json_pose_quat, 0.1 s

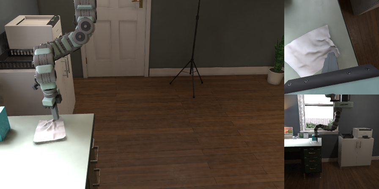R 514 -137 795, -11 2 -99, -99 11 11, 0. Base. Camera 1656 231 1565, -87 6 -49, 5 100 2
{"arm": {"position": [0.514, -0.137, 0.795], "rotation": [0.036, 0.664, -0.745, -0.044], "gripper": 0.000}, "base": [0.000, 0.000, 0.000]}

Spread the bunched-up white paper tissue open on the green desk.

{"arm": {"position": [0.512, -0.130, 0.780], "rotation": [0.038, 0.651, -0.757, -0.048]}}
